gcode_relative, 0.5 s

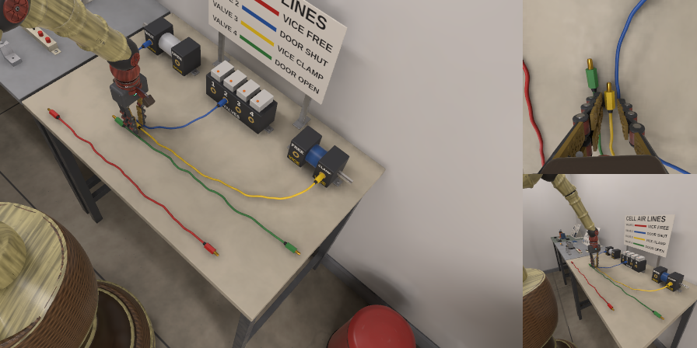R 566 -85 26, -1 1 -100, 93 -38 -1, 25. Base. Camera -144 -573 1115, 52 6 -85, 28 -95 10

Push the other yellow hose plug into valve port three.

G91 G1 X0.0 Y0.0 Z0.0 A0.0 B0.0 C0.0 S0.3
